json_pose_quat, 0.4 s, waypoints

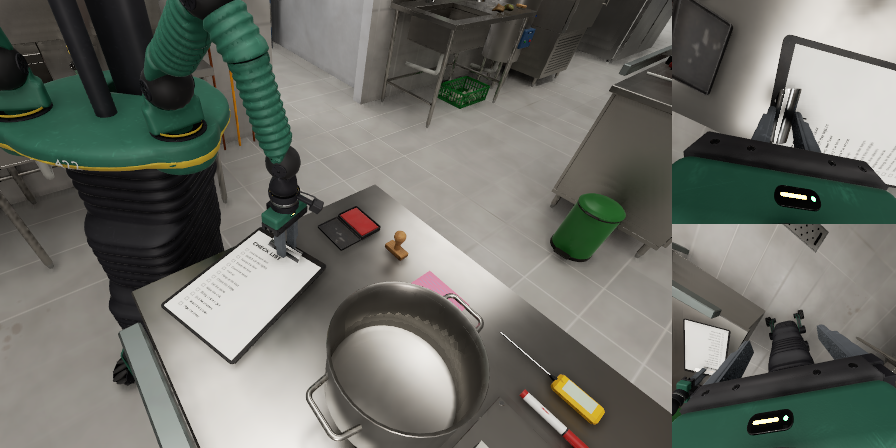R 448 -39 386, 0 0 -100, 0 -100 0, 110. L 208 490 24, -1 0 -100, 87 -49 -1, 29. Base. Camera 814 625 701, -73 -2 -69, -9 99 7
{"right": {"position": [0.448, -0.039, 0.386], "rotation": [0.001, 1.000, 0.000, -0.001], "gripper": 0.110}, "left": {"position": [0.208, 0.490, 0.024], "rotation": [0.004, -0.863, -0.505, 0.002], "gripper": 0.029}, "base": [0.000, 0.000, 0.000]}

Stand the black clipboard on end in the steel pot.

{"right": {"position": [0.448, -0.040, 0.387], "rotation": [0.000, 1.000, 0.000, -0.001]}, "left": {"position": [0.242, 0.528, 0.171], "rotation": [0.101, -0.892, -0.437, 0.050], "gripper": 0.000}}
